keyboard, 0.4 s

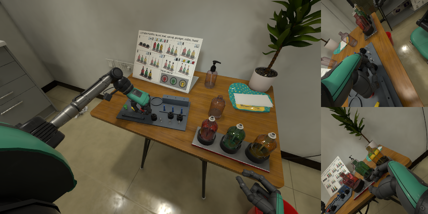R 236 485 158, -51 14 85, 86 0 51, 15, tips 15 32 124, 23 61 125, 6 62 125, -10 40 66, -22 39 60. L -111 507 463, 1 100 1, -96 0 27, 0, tips 18 -38 106, 19 -53 108, 6 -44 68, -10 -41 60, -21 -40 54. Base. Head 27 39. Camera 1303, -4 71 71, 100 5 0

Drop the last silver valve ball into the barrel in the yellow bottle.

L> d69 r34 s31
